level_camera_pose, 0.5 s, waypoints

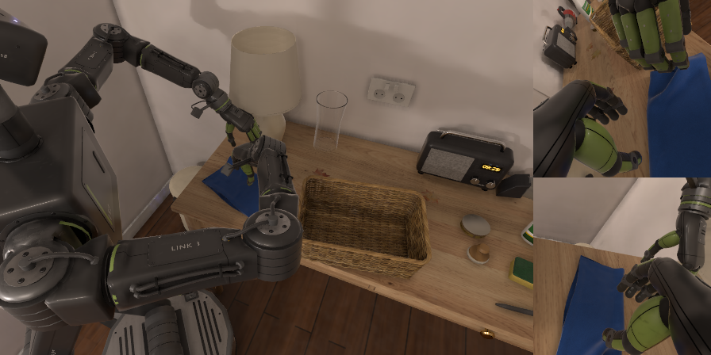R -84 687 653, -6 99 11, -50 -12 86, 52, tips 15 13 124, 21 80 125, 4 80 125, -13 81 122, -28 83 109. L -95 698 793, 3 100 -2, -94 3 35, 52, tips 15 -13 125, 21 -80 125, 4 -80 126, -12 -81 122, -28 -83 109. Camera 863, -2 73 68, 100 3 0
R479672413494599511450488586052t500500500i500500500m500500500r500500500l500500500 L476675448503600498406503535052t500500500i500500500m500500500r500500500l500500500

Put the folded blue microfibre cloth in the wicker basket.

R470672423496600504427495568052t500499500 L487671442504600496415506553052
